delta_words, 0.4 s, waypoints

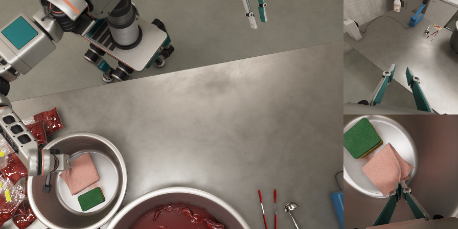R -423 1162 88, 0 100 5, -99 0 -11, 2. L 325 916 601, 40 74 -54, -80 0 -60, 36. Camera 1219, 0 97 25, 100 0 0

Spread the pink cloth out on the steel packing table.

R right 15 up 68 near 14 tipnear 13 ccw 6 tipright 3 close 2 L right 0 tipaway 0
